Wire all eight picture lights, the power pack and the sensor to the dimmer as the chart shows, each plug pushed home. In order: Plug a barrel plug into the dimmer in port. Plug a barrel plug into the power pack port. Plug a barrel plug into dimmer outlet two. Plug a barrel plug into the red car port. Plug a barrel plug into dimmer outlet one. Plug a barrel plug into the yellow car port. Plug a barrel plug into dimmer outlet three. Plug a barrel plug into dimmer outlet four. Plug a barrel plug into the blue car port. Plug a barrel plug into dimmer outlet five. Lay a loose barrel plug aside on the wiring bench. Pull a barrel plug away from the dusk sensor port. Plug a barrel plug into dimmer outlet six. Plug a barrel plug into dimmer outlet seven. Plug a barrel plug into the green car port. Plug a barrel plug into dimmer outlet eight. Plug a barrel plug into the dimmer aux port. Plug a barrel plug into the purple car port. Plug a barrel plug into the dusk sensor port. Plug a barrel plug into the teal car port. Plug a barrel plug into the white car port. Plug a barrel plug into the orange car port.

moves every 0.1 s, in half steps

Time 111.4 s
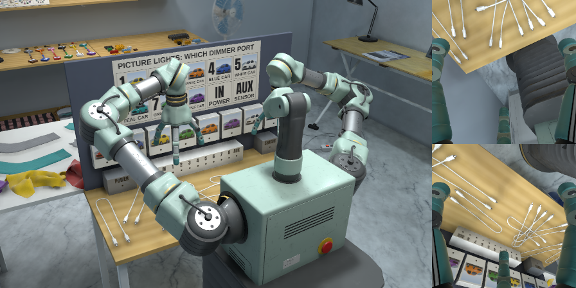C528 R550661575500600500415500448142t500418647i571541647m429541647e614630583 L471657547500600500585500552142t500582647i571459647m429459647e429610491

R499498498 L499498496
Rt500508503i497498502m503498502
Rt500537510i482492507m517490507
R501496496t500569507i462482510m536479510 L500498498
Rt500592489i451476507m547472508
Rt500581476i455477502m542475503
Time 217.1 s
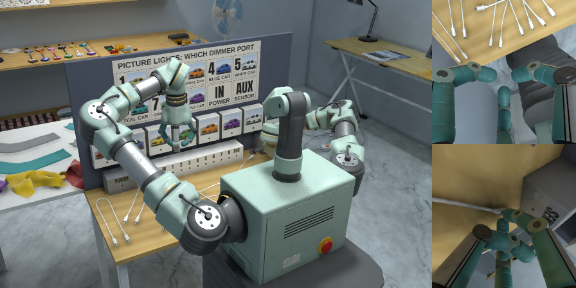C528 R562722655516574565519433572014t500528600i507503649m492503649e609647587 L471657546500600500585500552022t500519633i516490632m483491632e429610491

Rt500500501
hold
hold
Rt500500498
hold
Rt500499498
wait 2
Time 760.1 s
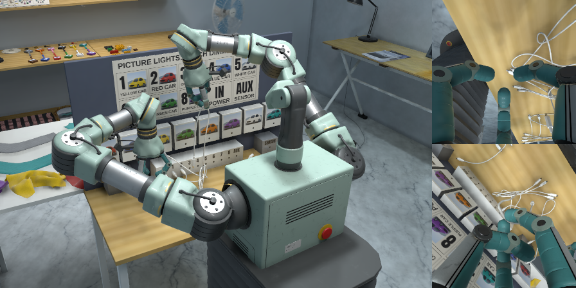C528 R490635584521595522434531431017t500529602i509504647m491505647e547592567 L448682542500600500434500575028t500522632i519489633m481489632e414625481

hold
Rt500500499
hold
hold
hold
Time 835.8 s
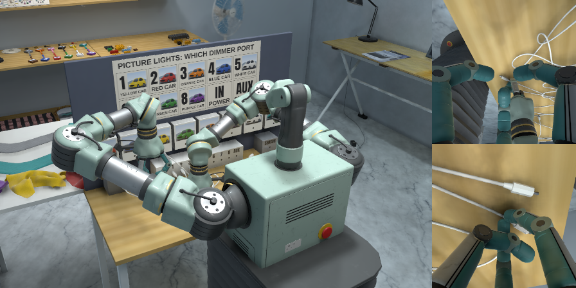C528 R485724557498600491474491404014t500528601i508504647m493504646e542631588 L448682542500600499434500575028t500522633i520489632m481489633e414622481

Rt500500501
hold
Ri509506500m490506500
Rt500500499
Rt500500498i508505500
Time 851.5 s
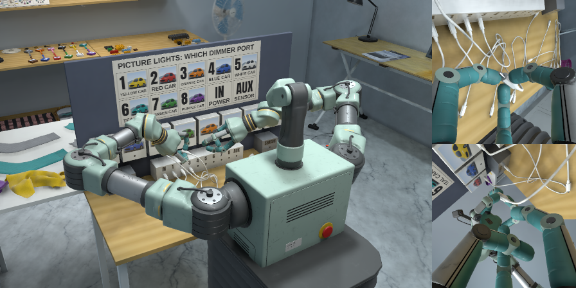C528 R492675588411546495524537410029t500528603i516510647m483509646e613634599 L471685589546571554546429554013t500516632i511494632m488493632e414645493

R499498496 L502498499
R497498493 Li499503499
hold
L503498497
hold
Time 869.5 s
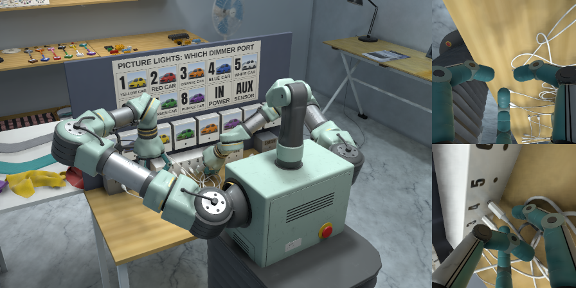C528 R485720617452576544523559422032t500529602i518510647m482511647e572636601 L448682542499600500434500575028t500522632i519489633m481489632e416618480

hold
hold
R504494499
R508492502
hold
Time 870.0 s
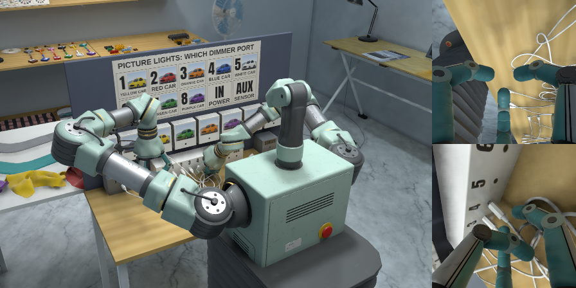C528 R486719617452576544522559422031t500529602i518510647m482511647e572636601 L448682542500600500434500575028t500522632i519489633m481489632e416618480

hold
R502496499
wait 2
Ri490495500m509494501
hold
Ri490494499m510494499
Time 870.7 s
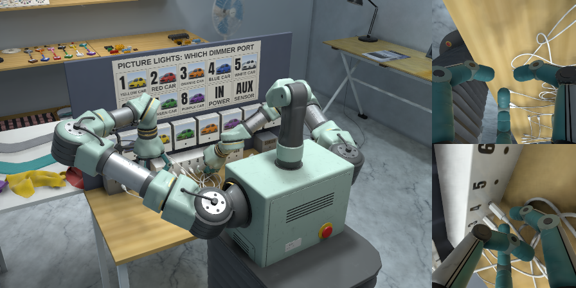C528 R486719618452576544522559422024t500529602i513507648m486508648e573635601 L448682542500600500434500575028t500522632i519489633m481489632e416618480

hold
Ri497498499m507496497
Ri496498499m509495496
Ri494498498m512494495
Rt500500499i491497497m513494494
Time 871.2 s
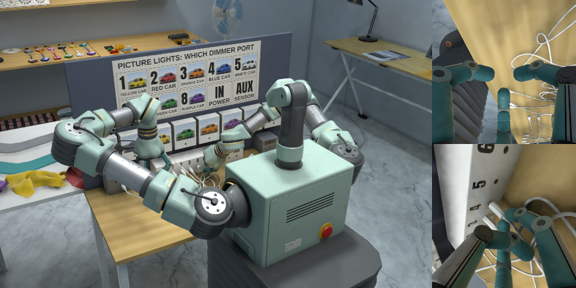C528 R486719617452576544523559422017t500529602i510504648m491504647e573635601 L448682542499600500434500575028t500522632i519489633m481489632e416618480

Ri489498496m514494493
Ri487498495m514495493
Ri485498493m515495492
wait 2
R499498504
R499498506
R498498510
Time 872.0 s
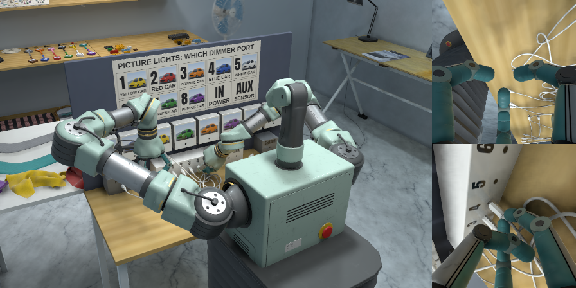C528 R486719617452576543523558422015t500529601i509504648m492504648e573635601 L448682542499600500434500575028t500522632i519489633m481489632e416618480

R497496512
R497496514i497500498m501500498
R495496511t500499499i495498496m502499497
Ri494496494m502497496
R497498505i492493494m505495495
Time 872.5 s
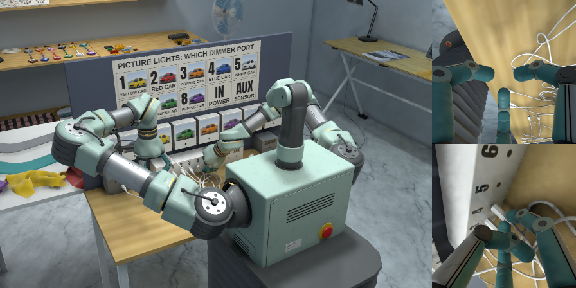C528 R485719619452577543523558422018t500528601i509507647m491507647e572636601 L448682542499600500434500575028t500522632i519489633m481489632e416618480

Rt500500501i491491494m508492495
Ri490489494m510491495
hold
hold
hold
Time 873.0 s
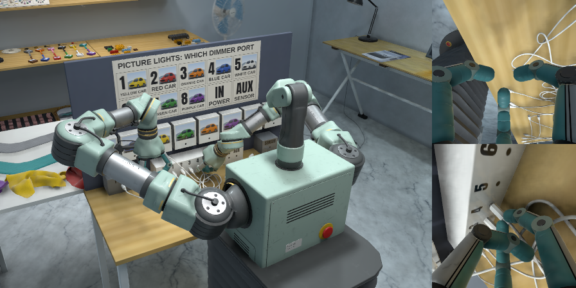C528 R485719618452577543523558422015t500528602i508503646m491503646e572636601 L449682542499600500434500575028t500522632i519489633m481489632e416618480

hold
R498496510t500500499i499502501m503502500
Ri498503502m505503501
R498496510i496504502m508504501
R498496508i494501500m510501499
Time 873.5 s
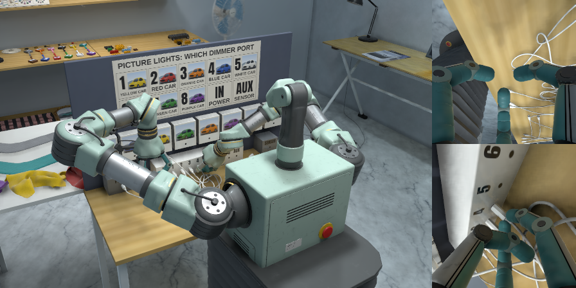C528 R485719619452576543523558422018t500528601i509507649m491507649e572636601 L448682542499600500434500575028t500522632i519489633m481489632e416618480

Ri492497497m511497496
Rt500500501i490492493m512492492
hold
hold
hold
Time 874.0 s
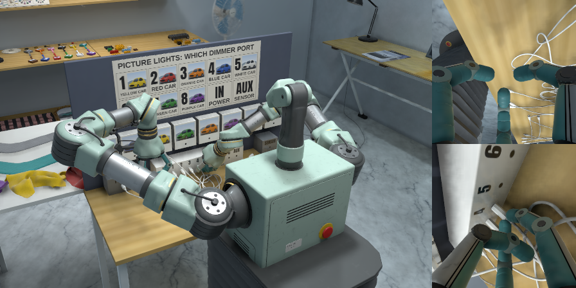C528 R485719619452577543523558422017t500528602i509507648m492506648e572636601 L448682542500600500434500575028t500522632i519489633m481489632e416618480

hold
hold
R500496508
hold
R500496510
R498496510
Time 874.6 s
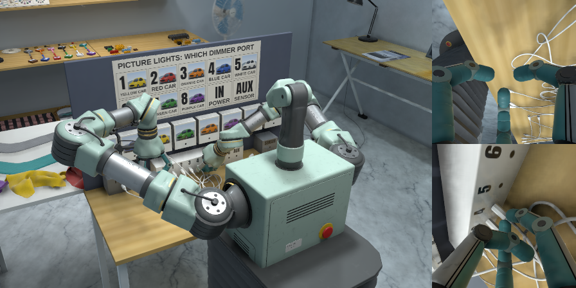C528 R485719619452577543523558422017t500528602i509506648m492506648e572636601 L448682542499600500434500575028t500522632i519489633m481489632e416618480

hold
hold
hold
hold
hold
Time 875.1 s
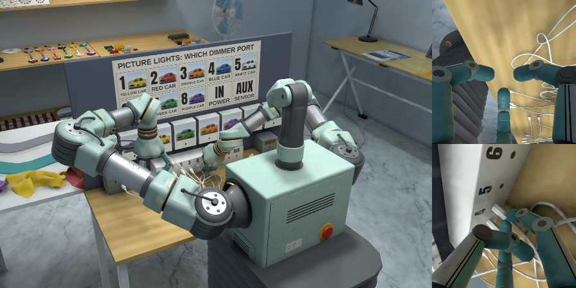C528 R485719620452577543523558422017t500528602i509507648m493507648e572636601 L448682542499600500434500575028t500522632i519489633m481489632e416618480

R498496508
R498494510
hold
hold
hold
R501496506
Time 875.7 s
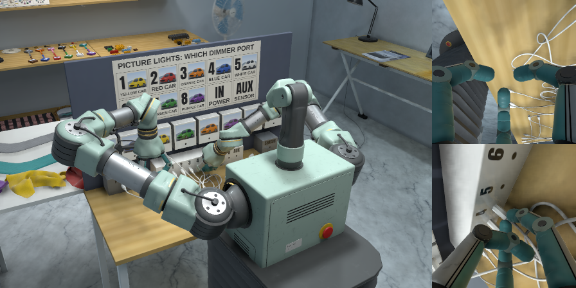C528 R485718620452577543523558422018t500528602i510507648m493507648e572635601 L448682542499600500434500575028t500522632i519489633m481489632e416618480

R501498502
R504498499
R505500497
hold
R502498499
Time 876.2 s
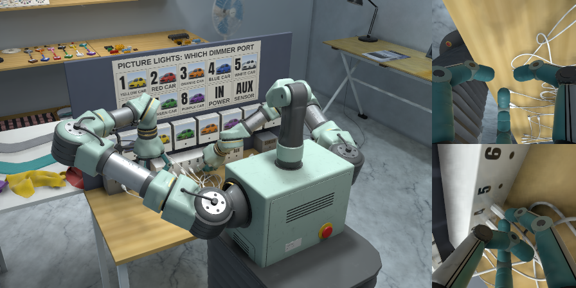C528 R485719619452576543523558422016t500528602i509504648m492504647e573636601 L448682542500600500434500575028t500522632i519489633m481489632e416618480

hold
hold
Rt500500499i509505499m491505499
hold
Rt500500501i509506499
Ri508505501m490506501
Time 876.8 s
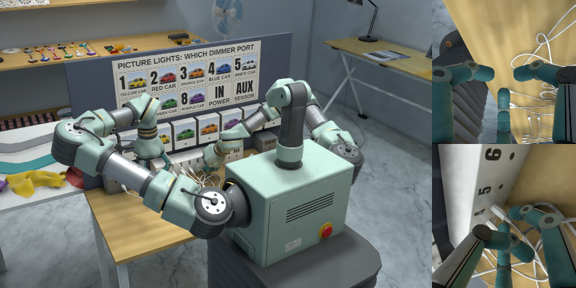C528 R485719620452576544522559422026t500528601i517508646m486508646e573636601 L448682542500600500434500575028t500522632i519489633m481489632e416618480

Ri503503501m495503501
Ri500501500m498501500
hold
hold
hold
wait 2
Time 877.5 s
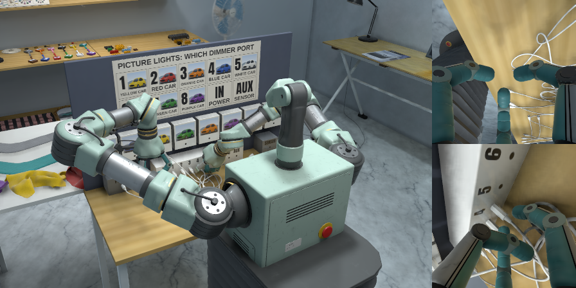C528 R485719619452576544522559422032t500528602i519510647m481511646e573636601 L448682542499600500434500575028t500522632i519489633m481489632e416618480

R507488496
R512474493
R519458490e515466495
R525444487
R537428484497498503500
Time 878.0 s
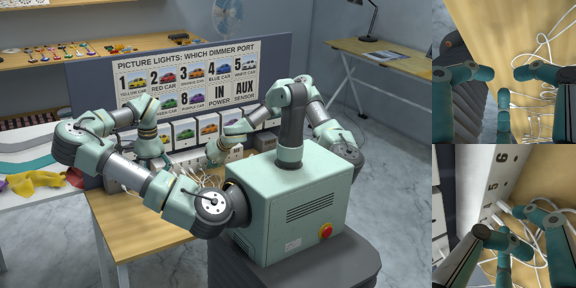C528 R489711618452576544522559422032t500528602i519510647m481511646e576630600 L448682542500600500434500575028t500522632i519489633m481489632e416618480

R548414478496496509500
R555406474492494515500e597454490
R560406471489492520500
R561408469484490523500
R563410469482488527500e626486478
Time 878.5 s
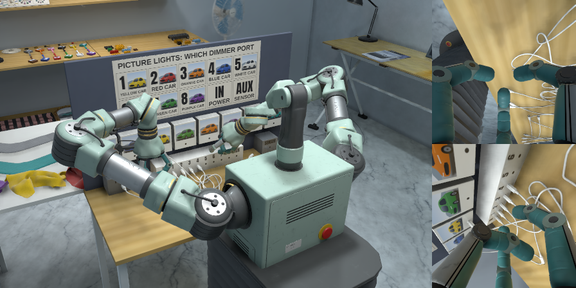C528 R501691612440572535519555419032t500528602i519511647m481511646e598621598 L448682542500600500434500575028t500522632i519489633m481489632e416619480

R560408471481486528500
R560410473481486528500
R555412474482488527500e612520468
R553418475482488527500
R544430477482488525500
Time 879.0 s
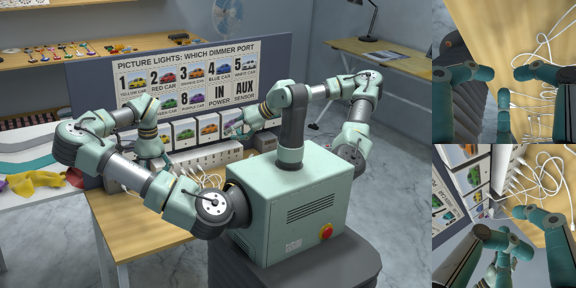C528 R513671606423561518516547413031t500528603i519511647m481511646e626623591 L449682542499600500434500575028t500522632i519489633m481489632e416619480

R535444483485490521500
R519466488
hold
hold
hold
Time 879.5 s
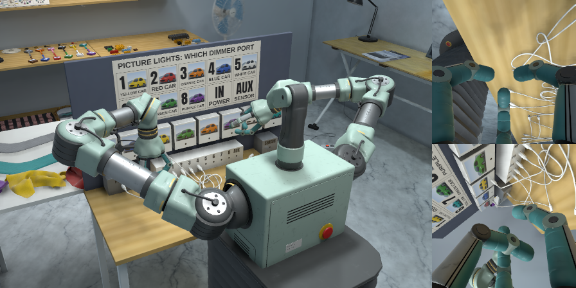C528 R517665604418556513516543411032t500528602i519511647m481511646e635626588 L449682542499600500434500575028t500522632i519489633m481489632e416619480

hold
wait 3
R499500496
hold
hold
hold
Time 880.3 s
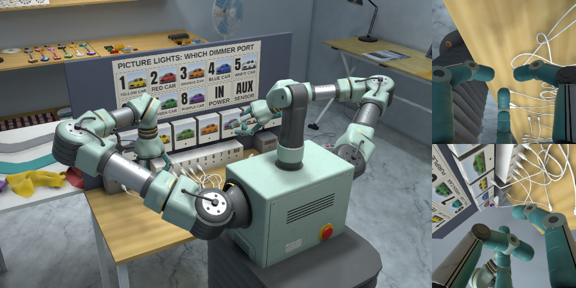C528 R516666604418556513516543411031t500528602i519511647m481511646e634626588 L449682542499600500434500575028t500522632i519489633m481489632e416619480

L510504509500492500500
L522512519500482500500
L537524533500470500500
L548534542500462500500
L553544547500458500500
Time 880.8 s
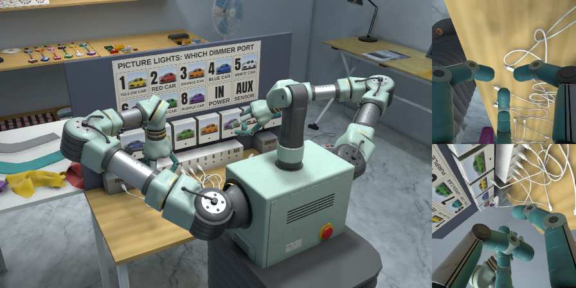C528 R517666604418556513516543411032t500528602i519511647m481511646e634626588 L455687549499600499421500561028t500522632i519489633m481489632e418620488

L553554547500458498500
L553564547502458499500
L553572547502458500500
L553582547502460500500
L549590544500462500500
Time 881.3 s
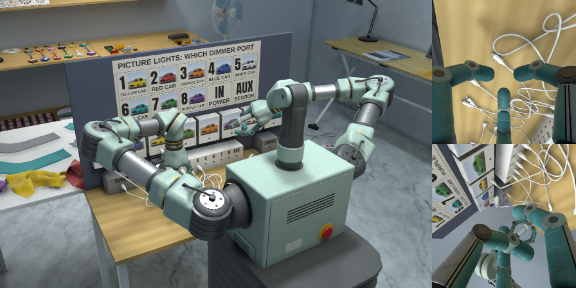C528 R517666604418556513516543411032t500528602i519511647m481511646e634626588 L467703560500600500405500532028t500522632i519489633m481489632e423630505

L544598539500468500500
L538600531502474500500
L528590523502482500500
L519574515502488499500
L509544506
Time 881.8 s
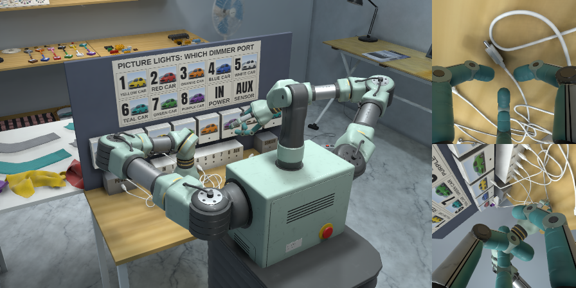C528 R517666604418556513516543411031t500528603i519511647m481511646e634626588 L474723567500600499401500516028t500522632i519489633m481489632e429646516

R499496496
L500500498502498500500
hold
hold
hold
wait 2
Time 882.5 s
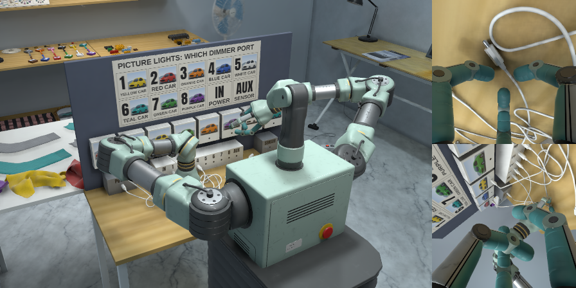C528 R517666604418556513516543411031t500528603i519511647m481511646e634626588 L475725567500600500401500515028t500522632i519489633m481489632e429648517

L499498496
L497498495
hold
hold
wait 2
L499508494500496500500
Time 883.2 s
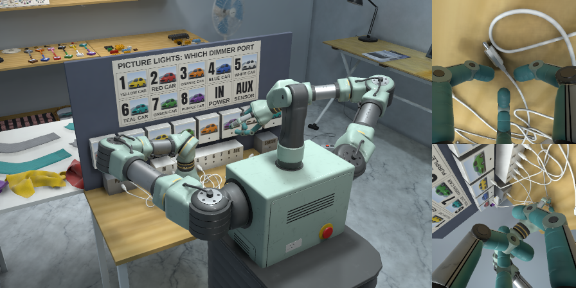C528 R517666604418556513516543411031t500528603i519511647m481511646e634626588 L474725567500600500401500515028t500522632i519489633m481489632e429648516

L500516492500490500500
L499518494
L501512496500494500500
L500506492
L500502484
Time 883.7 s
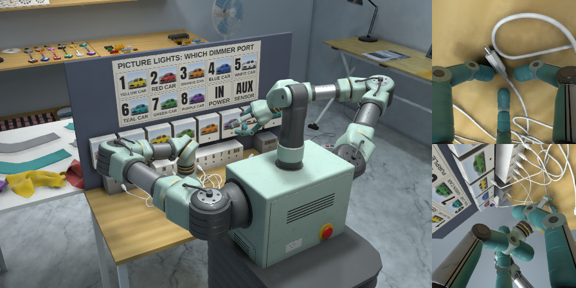C528 R517666604418556513516543411032t500528602i519511647m481511646e634626588 L474728566500600500400500510028t500522632i519489633m481489632e428650516

L498498475
L497498470
L495498470
L496498472
L496498474
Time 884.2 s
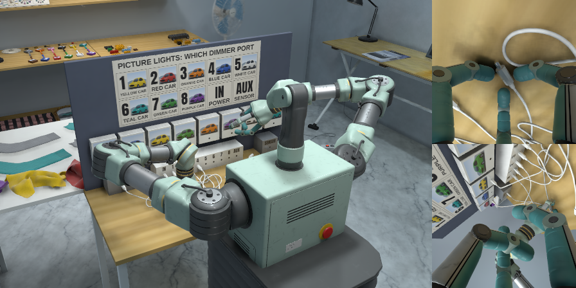C528 R517666604418556513516543411032t500528602i519511647m481511646e634626588 L474728561500600500400500510028t500522632i519489633m481489632e426650513

L497498479
L496498489
L500498500
hold
hold
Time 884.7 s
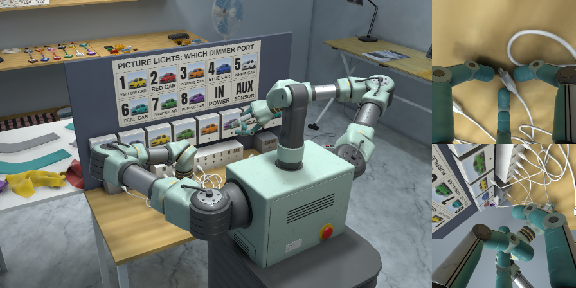C528 R517666604418556513516543411031t500528603i519511647m481511646e634626588 L473728559500600500400500510028t500522632i519489633m481489632e425650512

hold
hold
Lt500495500i496503500m504503500
hold
Li496503500
Lt500497500i495502500m504502500
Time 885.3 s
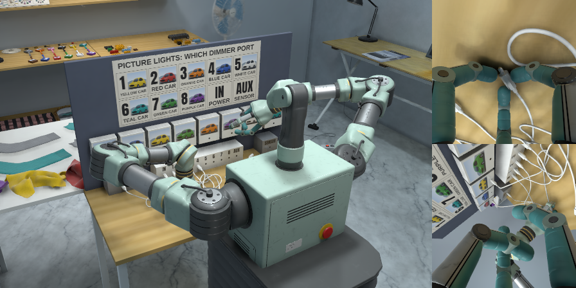C528 R517666604418556513516543411031t500528603i519511647m481511646e634626588 L473728559500600500400500510020t500518632i516491633m484491632e425650512

Lt500497500i495502500m504502500
Lt500501500i495502500m501500500
Lt500500499i499501499m501501499
L499498498t500498498i497503497m503502497
Li498502497
